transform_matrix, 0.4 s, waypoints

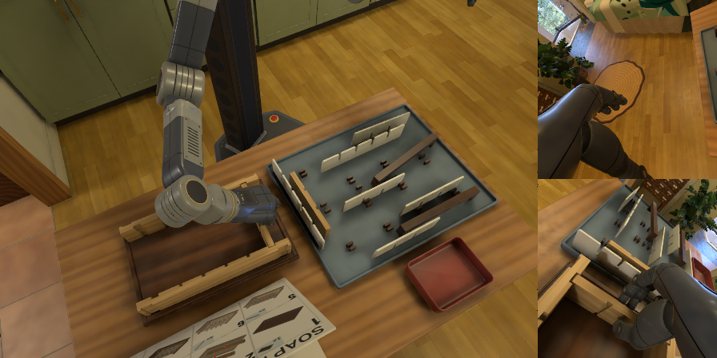R 376 -529 72, 0 4 -100, 52 85 3, 21, tips 15 29 124, 23 65 125, 6 65 125, -10 40 66, -22 39 59. L 493 113 266, 0 0 -100, -100 0 0, 96, tips 15 12 123, 21 -106 124, 4 -106 125, -13 -107 122, -28 -104 102. Base. Camera 603 -761 759, -32 40 -86, 83 55 -5
right matrix: -0.855 0.518 -0.004 0.376 0.518 0.855 0.038 -0.529 0.023 0.031 -0.999 0.072; gripper: 0.021; thumb: 0.015 0.029 0.124; index: 0.023 0.065 0.125; middle: 0.006 0.065 0.125; ring: -0.010 0.040 0.066; little: -0.022 0.039 0.059
left matrix: 0.000 -1.000 -0.002 0.493 -1.000 0.000 0.002 0.113 -0.002 0.002 -1.000 0.266; gripper: 0.096; thumb: 0.015 0.012 0.123; index: 0.021 -0.106 0.124; middle: 0.004 -0.106 0.125; ring: -0.013 -0.107 0.122; little: -0.028 -0.104 0.102
base: 0.000 0.000 0.000

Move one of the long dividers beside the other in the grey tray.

right matrix: -0.855 0.518 -0.004 0.377 0.518 0.855 0.038 -0.529 0.023 0.031 -0.999 0.084; gripper: 0.022; thumb: 0.015 0.029 0.125; little: -0.021 0.039 0.059
left matrix: 0.000 -1.000 -0.001 0.493 -1.000 0.000 0.001 0.112 -0.001 0.001 -1.000 0.266
